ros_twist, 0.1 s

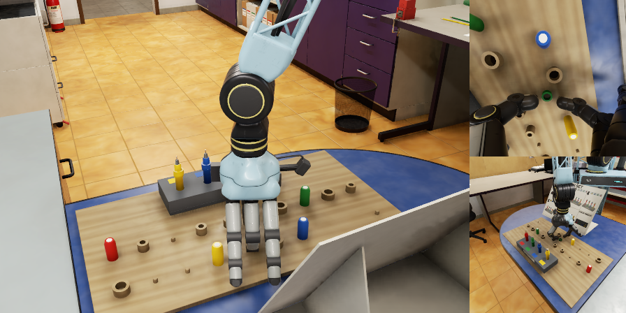R 570 -205 28, 0 1 -100, -52 86 1, 30, tips 0 -28 158, 30 124 157, 0 25 160, -30 122 160. Camera 254 378 566, 44 -75 -49, -87 -49 -3

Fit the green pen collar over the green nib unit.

twist: {linear: {x: 0.000, y: -0.003, z: -0.023}, angular: {x: 0.00, y: 0.00, z: 0.00}}
gripper: {position: 0.030}
thumb: {thumb_x: 0.000, thumb_y: 0.000, thumb_z: 0.000}
index: {index_x: 0.000, index_y: 0.000, index_z: 0.000}
middle: {middle_x: 0.000, middle_y: 0.000, middle_z: 0.000}
ring: {ring_x: 0.000, ring_y: 0.000, ring_z: 0.000}
